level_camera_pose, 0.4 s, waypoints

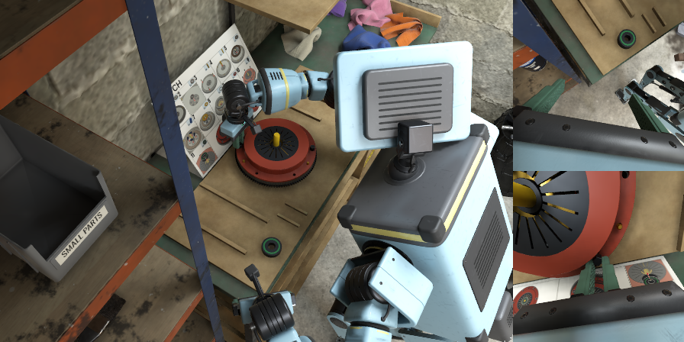R -59 1166 922, 0 100 0, -54 0 -84, 14. L 11 1083 381, -9 88 47, 98 0 19, 110. Base. Camera 1237, 0 82 57, 100 0 0
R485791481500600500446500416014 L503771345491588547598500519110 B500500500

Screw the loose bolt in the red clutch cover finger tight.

R485791481500600500449500414029
